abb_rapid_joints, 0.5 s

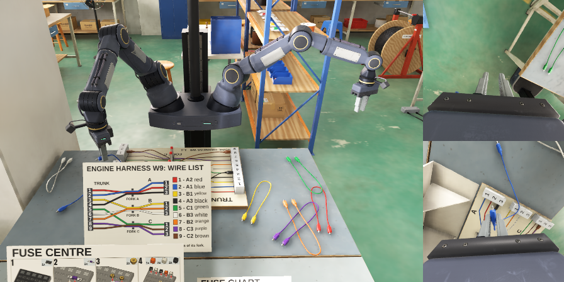R joints 2 43 -12 71 -14 66 52, 562 -322 210, -3 -1 -100, -84 -54 3, 12. L joints 62 37 -19 49 7 76 -54, 231 759 233, 0 0 -100, 37 -93 0, 23. Torso joints 589. Base. Camera 1552 61 878, -85 1 -52, 2 100 0
T_ROB_R: MoveAbsJ [1.9,42.7,-12.4,70.8,-13.5,65.6,52.4], vmax, fine, tool0;
T_ROB_R: g_MoveTo 11.5;
T_ROB_L: MoveAbsJ [62.2,37.2,-18.9,48.5,6.7,76.1,-54.1], vmax, fine, tool0;
T_ROB_L: g_MoveTo 23.2;
Set_torso [589.0];
Set_base [0.0,0.0,0.0];

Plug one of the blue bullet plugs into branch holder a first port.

T_ROB_R: MoveAbsJ [-0.7,55.5,-16.3,69.9,-8.1,53.1,83.6], vmax, fine, tool0;
T_ROB_R: g_MoveTo 0.0;
T_ROB_L: MoveAbsJ [62.2,37.1,-18.9,48.6,6.7,76.1,-54.1], vmax, fine, tool0;
Set_base [0.0,-0.1,0.0];
